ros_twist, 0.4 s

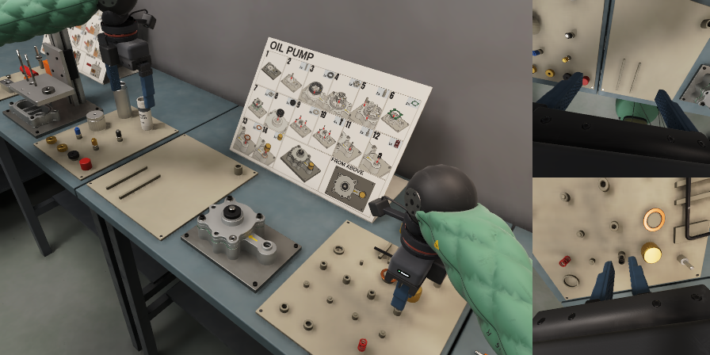R 720 -299 835, 0 0 -100, 100 0 0, 22. L 699 360 983, -1 0 -100, 0 -100 0, 110. Base. Camera 251 -380 1388, 62 50 -61, 64 -77 3

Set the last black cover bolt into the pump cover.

right_twist: {linear: {x: 0.002, y: 0.000, z: -0.009}, angular: {x: 0.00, y: 0.00, z: 0.00}}
right_gripper: {position: 0.022}
left_twist: {linear: {x: 0.000, y: 0.000, z: 0.000}, angular: {x: 0.00, y: 0.00, z: 0.00}}
left_gripper: {position: 0.110}
cmd_vel: {linear: {x: 0.000, y: 0.000}, angular: {z: 0.000}}
